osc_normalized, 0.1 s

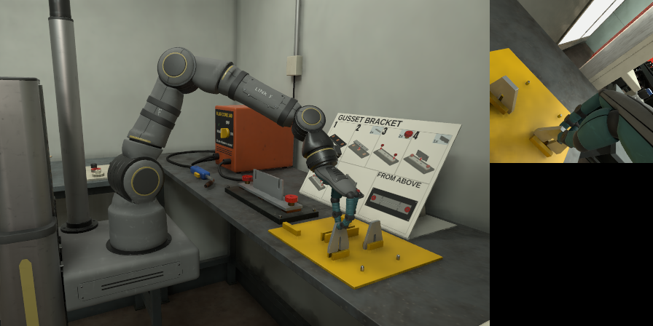R 398 -309 74, 0 1 -100, 0 -100 -1, 1, tips 13 33 105, 18 46 106, 3 47 105. Base. Camera -94 -807 336, 47 86 -21, 88 -47 1

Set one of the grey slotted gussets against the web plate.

[0.017, 0.079, 0.059, 0.000, 0.000, 0.000, 1.00, 0.000, 0.000, 0.000, 0.000, 0.000, 0.000, 0.000, 0.000, 0.000, 0.000, 0.000, 0.000]
